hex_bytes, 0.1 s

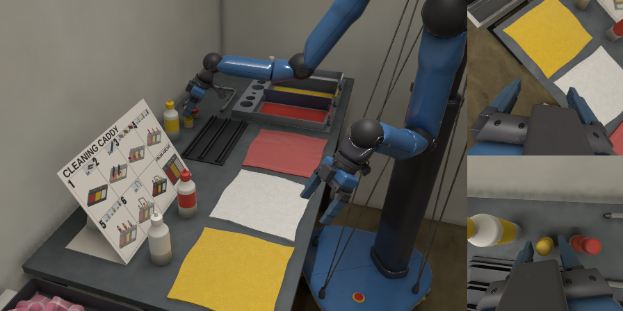R -178 814 1527, -47 88 3, 8 0 100, 51. L 209 729 852, -47 86 -17, -34 0 94, 94. Base. Camera 1708, 0 56 83, 100 0 0

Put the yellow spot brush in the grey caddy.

803804834800800800745800800800800800800000800800800
